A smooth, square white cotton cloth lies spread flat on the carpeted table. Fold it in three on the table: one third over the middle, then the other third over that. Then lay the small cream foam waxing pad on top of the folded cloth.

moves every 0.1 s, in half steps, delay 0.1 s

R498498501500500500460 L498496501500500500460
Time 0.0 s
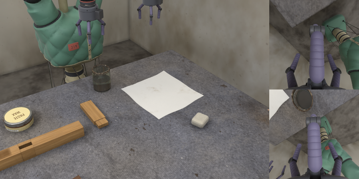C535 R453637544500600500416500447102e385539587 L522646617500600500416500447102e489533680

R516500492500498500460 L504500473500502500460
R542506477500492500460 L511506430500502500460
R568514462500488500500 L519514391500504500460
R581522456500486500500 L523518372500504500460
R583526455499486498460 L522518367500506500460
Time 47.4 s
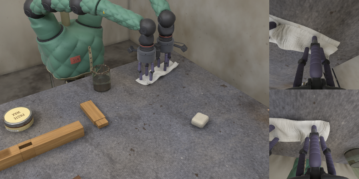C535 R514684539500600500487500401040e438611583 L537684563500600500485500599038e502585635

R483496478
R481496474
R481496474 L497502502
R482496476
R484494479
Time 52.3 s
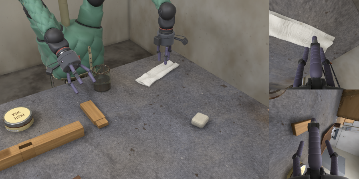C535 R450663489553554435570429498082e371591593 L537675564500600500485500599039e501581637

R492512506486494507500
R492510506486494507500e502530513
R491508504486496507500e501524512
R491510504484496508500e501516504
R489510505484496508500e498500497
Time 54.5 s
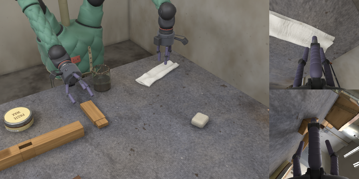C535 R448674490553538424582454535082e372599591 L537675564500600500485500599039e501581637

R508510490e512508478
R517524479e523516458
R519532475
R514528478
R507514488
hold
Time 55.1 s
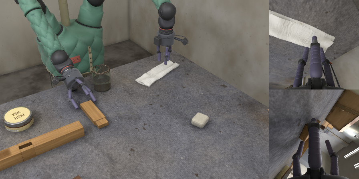C535 R451680485553538424582454535082e376602585 L537675564500600500485500599039e501581637

hold
hold
R498496501500500500462
hold
hold
R499496503
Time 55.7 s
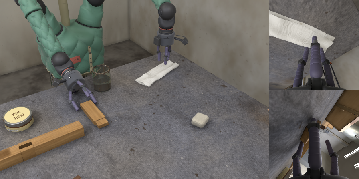C535 R452680485553538424582454535081e376602585 L537675564500600500485500599039e501581637

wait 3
R499498503
R498500504
R498502504
R498500504
R498494504
R498484504
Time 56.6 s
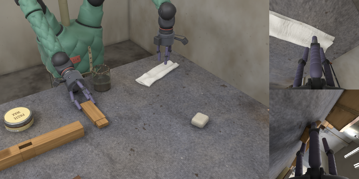C535 R452680485553538424582454535059e376602585 L537675564500600500485500599039e501581637

R498470504
R498456501499500498500
R498464501
R498478501
hold
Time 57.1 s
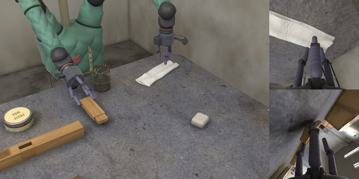C535 R451675486553538424582454535059e375599586 L537675564500600500485500599039e501581637

hold
R498494501
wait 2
R512476489506498501500
R532458476513496501500
R565444461514494500500
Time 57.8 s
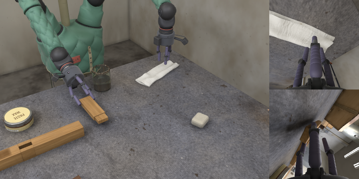C535 R452674485554538425582454535059e375599586 L537675564500600500485500599039e501581637

R595448456513492498500
R620460456509490496500
R634468459508488497500e585550455
R638480466503488498500e590556452
R638488469502488499500e595552448
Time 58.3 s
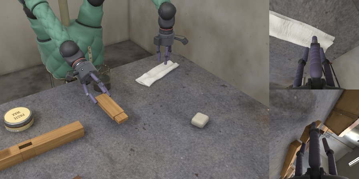C535 R472665475558545432579450535059e386600579 L537675564500600500485500599039e501581637

R635496475499488498500e595540444
R631504480499488498500e593540448
R625512486497488499500e591550456
R618516493494488502500e589568472
R612520495493488504500e590588483
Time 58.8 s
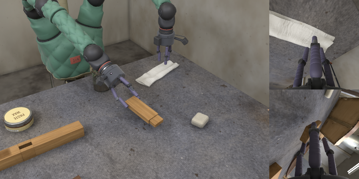C535 R503666469565546439576450542059e409612567 L537675564500600500485501599039e501581638

R599526501493490504500
R589530503
R575534508494498499500e567588503
R561534512e558578504
R545528513497500495500e539558505
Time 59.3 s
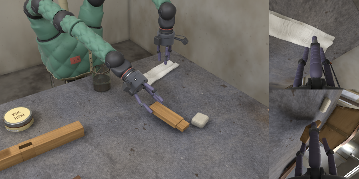C535 R524672468567546441574453548059e424630567 L538675564500600500485500599039e501581638

R524516511e524540503
Re510522501
hold
hold
hold
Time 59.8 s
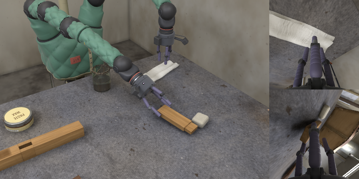C535 R529676470567544441573452548059e427633568 L537675564500600500485500599038e501581638

hold
hold
R494494506
R491494508
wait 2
R493494504
hold
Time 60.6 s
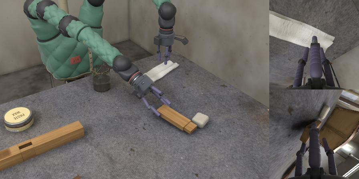C535 R528676470567544441573452548059e426632568 L537675564500600500485500599039e501581638

hold
hold
R506498513499496498500
R514498522499494498500
R517498529502494496500
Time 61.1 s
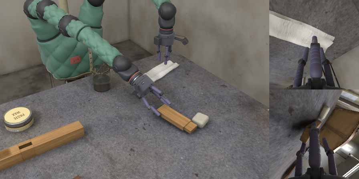C535 R529676471568544442573452549059e426631567 L537675564500600500485500599039e501581638

R514494529505496497500
R513492530508498494500
R514490532510498493500
R518490538514500493500
R524488547518500491500
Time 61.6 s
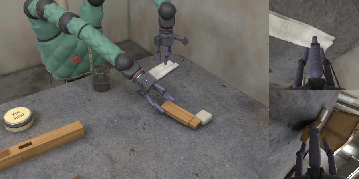C535 R534675477571545446570447548059e427627568 L537675564500600500485500599039e501581638

R528488553519500489500
R529486555519498489500
R527486554516496494500
R525490553511492498500
R524488551506490501500
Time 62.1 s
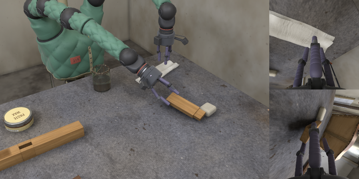C535 R539674487574547453566438541059e428624570 L538675564500600500485500599039e501581638

R524490554504490502500
R522490558501492502500
R520492559501494502500
R519494562500494500500
R518494560500494500500
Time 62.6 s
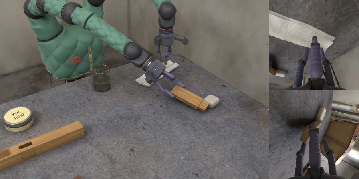C535 R545673499576549458565438544059e430619574 L538675564500600500485500599039e501581638

R517498561500494500500
R517494558500494500500
R514496550
R512494540500496500500
R505496526
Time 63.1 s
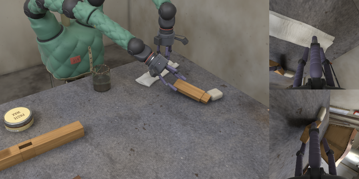C535 R549673511578550461563438546059e431613577 L538675564500600500485500599039e501581638

R501494512
R498494504
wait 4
R498494501
R500494500
hold
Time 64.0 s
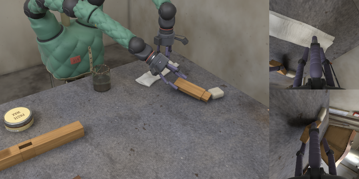C535 R550673513578550462563438547059e431612578 L538675564500600500485500599039e501581638

hold
hold
R479492483498502501500 L497490499500500500540
R458486463496502505500 L497484499500500500540
R429476437492506506500 L504478495497498499540
R407468422489508505500 L509474489493496497540
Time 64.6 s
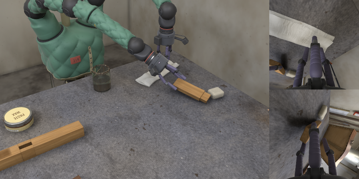C535 R546672509577551461564440547059e428610576 L538674564500600500485500599041e501580638

R392464413485510503500 L524474479487494494540
R381464408485512503500 L537474468480490492534
R374470408487514502500e432478473 L549478455473486489500
R371474411490518499500e428494483 L560482446470484487500
R367478420492518498500e431512500 L566486437464482486500
